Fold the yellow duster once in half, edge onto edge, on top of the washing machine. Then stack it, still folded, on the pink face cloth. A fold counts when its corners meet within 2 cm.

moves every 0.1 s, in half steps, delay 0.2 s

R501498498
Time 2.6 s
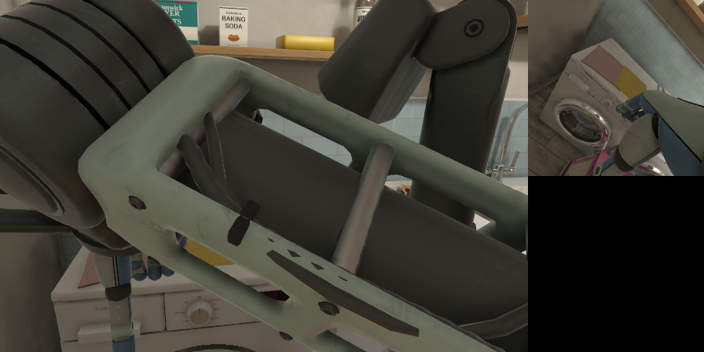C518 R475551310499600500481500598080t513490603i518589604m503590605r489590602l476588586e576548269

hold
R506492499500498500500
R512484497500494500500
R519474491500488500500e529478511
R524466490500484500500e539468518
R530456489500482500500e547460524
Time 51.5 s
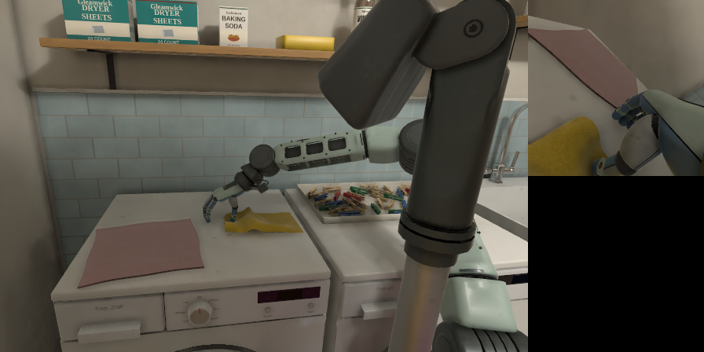C518 R472607468484599495405483474056t512505604i518574605m503574605r489574602l477574592e602544449

R488502496t500501500
R481502496
R475502494t500503500
R475502494
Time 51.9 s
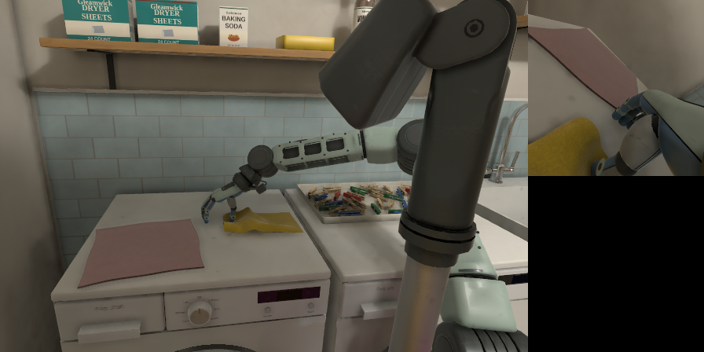C518 R469607468484599496405483474058t512503604i518574605m503574605r489574602l477574592e599544449

R476502492
R477502494t500503500
R482500494
R491490496
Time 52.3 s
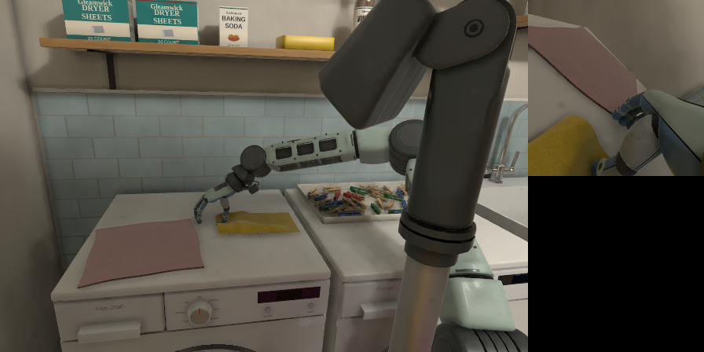C518 R464607467484599496405483474056t512504604i518574605m503574605r489574602l477574592e594545449

R500476497500498500500t501502501
R510466500503496492500t500500501
R520464500505494484500t500499500
R530470499505502484500
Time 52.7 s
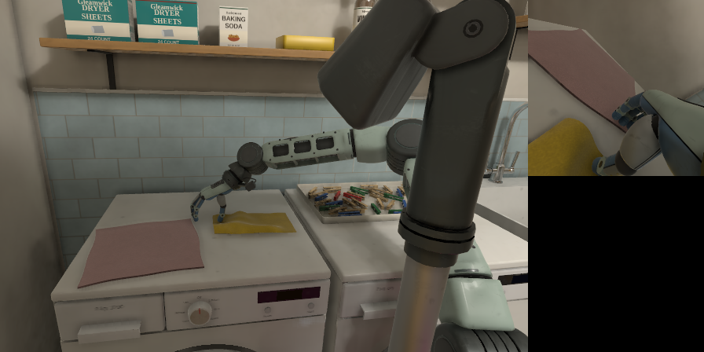C518 R464603467486599496405486472054t513506605i518574605m503574605r489574602l477574592e593543447

R536478501505512486500e513462465
R526486502503510492500t500499500
hold
hold
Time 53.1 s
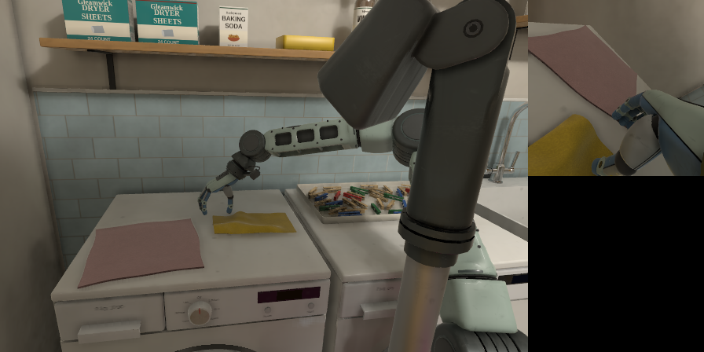C518 R471598467496600499403496476055t513505604i518574605m503574605r489574602l477574592e594536441

R500498497
R499498494
R490498480499500509500
R480500466495500516500
R476508461496500519500
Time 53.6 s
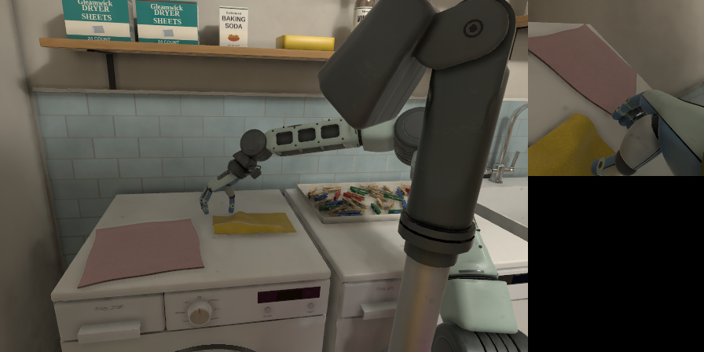C518 R470598466495600499403495476056t513505605i518574605m503574605r489574602l477574592e595536441

R475514460496500519500
R482522470
R490524480498500503500
R495524484
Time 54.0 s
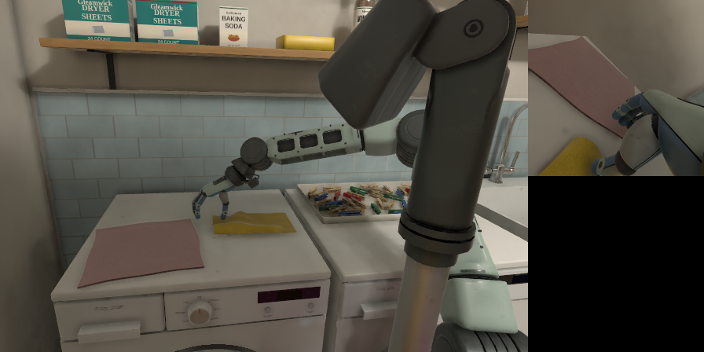C518 R465602458482598496404482477056t513505605i518574605m503574605r489574602l477574592e597539444

R501520486
R502514487
R501508488
R500504490
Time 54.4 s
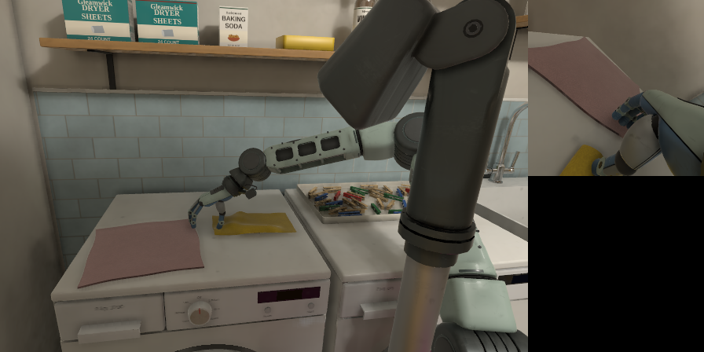C518 R464606455482598495405481477056t513505605i518574605m503574605r489574602l477574592e596540445

R500502490
R500492493t503501500
R503480500500500500500
R510468517502500494500
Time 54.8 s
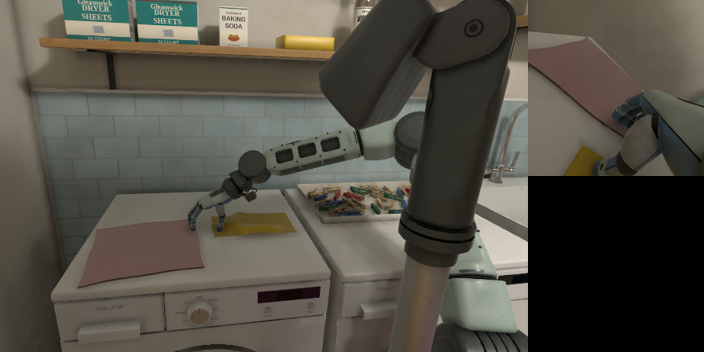C518 R464606453482598495404481477056t511505604i518574605m503574605r489574602l477574592e596539444

R519464531505500486500
R528474543506502477500
R533482551507504473500t500499500
R521490532503504482500
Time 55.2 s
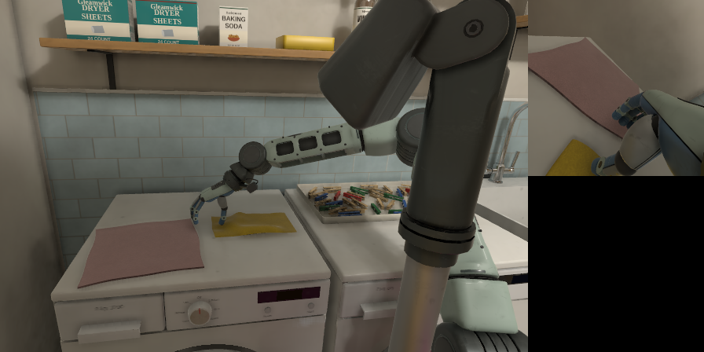C518 R467601458489599497403489477055t513506604i518574605m503574605r489574602l477574592e595535440

hold
R503498500501500498500
hold
R501500498
